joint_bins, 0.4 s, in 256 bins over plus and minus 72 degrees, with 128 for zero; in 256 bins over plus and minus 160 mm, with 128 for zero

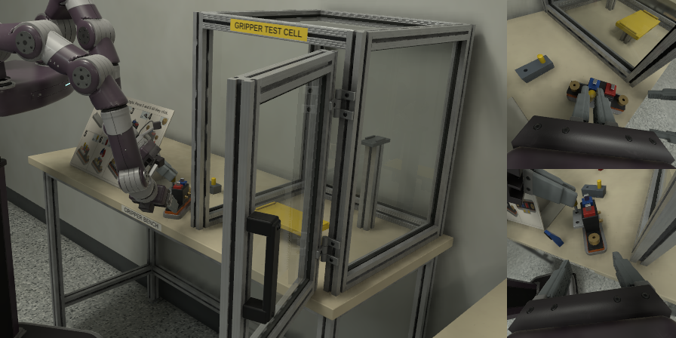R joints 8 83 20 61 75 54 19, 483 -72 62, 7 78 -62, 100 -9 0, 76. L joints -27 35 93 43 -145 44 -6, 471 77 102, 77 5 -63, 7 -100 0, 14. Torso joints 901. Base. Camera 965 -1600 711, -13 94 -32, 99 16 4

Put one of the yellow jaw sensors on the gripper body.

128 128 128 128 128 128 128 206 128 132 127 125 128 128 128 0 128 128 128 128
